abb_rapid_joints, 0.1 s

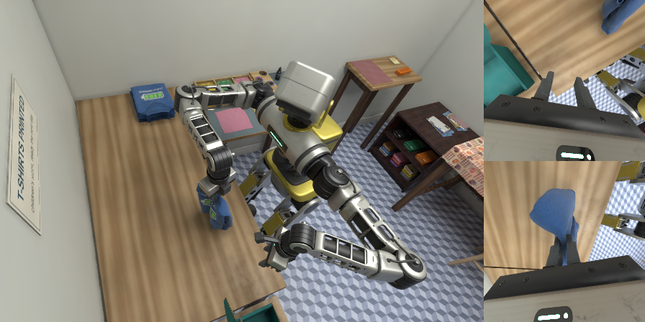R joints 100 5 -85 93 -78 96 165, 361 57 211, -4 -1 -100, -97 -25 4, 9. L joints 97 94 -87 137 -81 82 -6, 304 296 174, 16 -20 -97, -77 -64 0, 40. Torso joints 383. Base. Camera 626 462 1028, -40 -48 -78, -86 48 15
T_ROB_R: MoveAbsJ [99.8,4.7,-84.8,92.9,-77.9,96.0,165.1], vmax, fine, tool0;
T_ROB_R: g_MoveTo 8.9;
T_ROB_L: MoveAbsJ [97.4,93.8,-87.4,137.1,-81.2,82.4,-6.4], vmax, fine, tool0;
T_ROB_L: g_MoveTo 40.4;
Set_torso [382.9];
Set_base [0.0,0.0,0.0];

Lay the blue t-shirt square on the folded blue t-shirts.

T_ROB_R: MoveAbsJ [99.5,7.5,-84.6,95.3,-77.9,96.3,162.3], vmax, fine, tool0;
T_ROB_R: g_MoveTo 5.3;
